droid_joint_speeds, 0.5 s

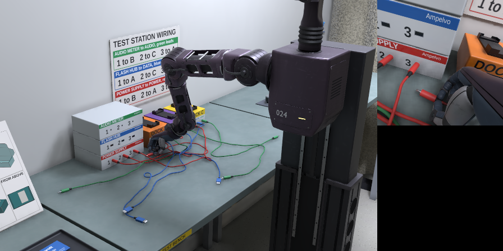R joints -6 88 -106 87 -38 -55 -115, 40 -611 847, 45 -6 -89, -14 -99 0, 0, tips 15 29 90, 16 44 91, 5 37 59, -8 33 54, -18 33 48. Torso joints 772. Base. Camera 1269 555 1642, -72 -58 -37, -63 78 1

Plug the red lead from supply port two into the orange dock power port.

[0.00, 0.00, 0.00, 0.00, 0.00, 0.00, 0.00, 1.00, -0.001, 0.001, 0.002, -0.001, -0.001, 0.002, 0.000, 0.000, -0.003, 0.000, 0.002, -0.003, -0.001, 0.002, -0.003, 0.000, 0.000, 0.000, 0.000]
